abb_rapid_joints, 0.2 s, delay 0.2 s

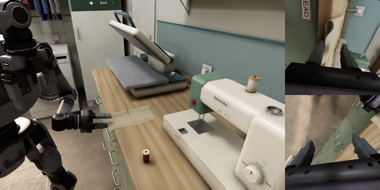R joints 113 9 -82 96 -66 98 -90, 342 6 282, 0 0 -100, 0 100 0, 94. L joints -7 26 -47 120 -66 -99 -6, 355 286 15, 69 69 -22, 18 13 98, 42. Torso joints 403. Camera 794 -276 511, -37 81 -46, 91 41 -1
T_ROB_R: MoveAbsJ [112.9,9.0,-82.4,95.6,-66.2,98.2,-90.1], vmax, fine, tool0;
T_ROB_R: g_MoveTo 94.0;
T_ROB_L: MoveAbsJ [-6.6,25.9,-46.9,120.1,-65.7,-98.5,-6.1], vmax, fine, tool0;
T_ROB_L: g_MoveTo 42.0;
Set_torso [403.2];

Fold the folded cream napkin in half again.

T_ROB_L: MoveAbsJ [-7.6,25.0,-45.4,121.0,-66.5,-97.6,-7.6], vmax, fine, tool0;
T_ROB_L: g_MoveTo 2.0;
